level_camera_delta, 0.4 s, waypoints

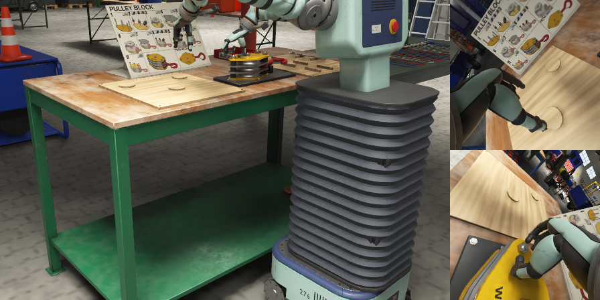R 36 307 1779, 0 100 0, -98 0 -22, 17, tips 13 19 90, 14 60 92, 6 37 60. L -141 245 1645, 0 100 0, 66 -1 -75, 48, tips 13 2 105, 12 -81 106, 5 -37 62. Base. Camera 1248, 0 35 94, 100 -1 0

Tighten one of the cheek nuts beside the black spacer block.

R505480503500490500499t500500500i500499500m500499502 L500500500500500500499t500500500i500500500m500500500 B500500500
